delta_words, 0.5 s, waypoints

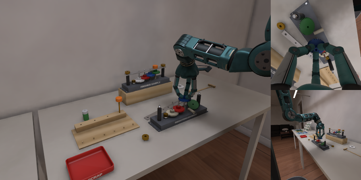R 213 350 727, 0 100 0, -50 0 -87, 11, tips 0 -12 153, 12 7 152, -13 7 153. Base. Camera 1257, -1 40 92, 100 3 0

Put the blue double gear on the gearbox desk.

R up 16 close 11t500512494i487494493m517489490 B500500500
